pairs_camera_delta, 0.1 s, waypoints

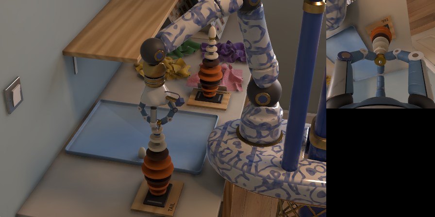R -19 51 1585, 3 84 54, -92 23 -31, 21, tips 0 -19 132, 16 9 132, -16 9 132. Base. Camera 1184, -1 -84 -54

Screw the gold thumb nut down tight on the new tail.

position x=+0 y=+0 z=+0 rotation rx=+0.8 ry=+24.3 rz=+16.0 grip=-15 thumb thumb_x=+0 thumb_y=+3 thumb_z=-2 index index_x=-5 index_y=-2 index_z=-3 middle middle_x=+3 middle_y=-2 middle_z=-2 | base forward=+0 left=+0 turn_left=+0.0
